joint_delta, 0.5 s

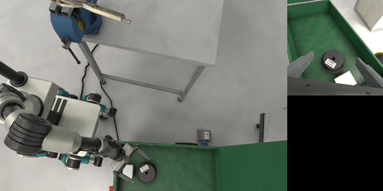R joints 21 49 13 112 -146 27 -30, 628 -152 719, 62 -27 -74, -40 -92 0, 128. Torso joints 91. Camera 637 -85 1790, -7 30 -95, 97 23 0

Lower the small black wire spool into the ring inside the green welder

done
